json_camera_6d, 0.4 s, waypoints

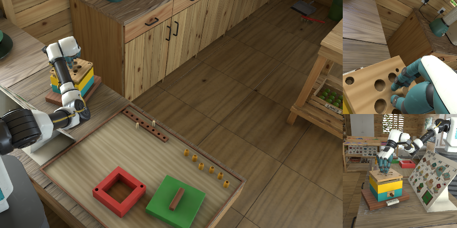R -485 -239 1697, -9 64 76, -21 -76 62, 7, tips 15 34 124, 24 53 125, 6 58 125, -10 43 56, -22 42 51. Base. Camera 1288, 10 -69 -72
{"arm": {"position": [-0.485, -0.239, 1.697], "rotation": [-0.973, 0.103, -0.208, -0.212, -0.759, 0.615], "gripper": 0.007, "thumb": [0.015, 0.034, 0.124], "index": [0.024, 0.053, 0.125], "middle": [0.006, 0.058, 0.125], "ring": [-0.010, 0.043, 0.056], "little": [-0.022, 0.042, 0.051]}, "base": [0.000, 0.000, 0.000]}

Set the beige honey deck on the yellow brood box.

{"arm": {"position": [-0.486, -0.231, 1.705], "rotation": [-0.973, 0.114, -0.203, -0.217, -0.761, 0.611], "gripper": 0.000, "thumb": [0.015, 0.047, 0.120], "index": [0.023, 0.051, 0.124], "middle": [0.006, 0.049, 0.121], "ring": [-0.010, 0.043, 0.056], "little": [-0.021, 0.041, 0.052]}, "base": [0.000, 0.000, 0.000]}
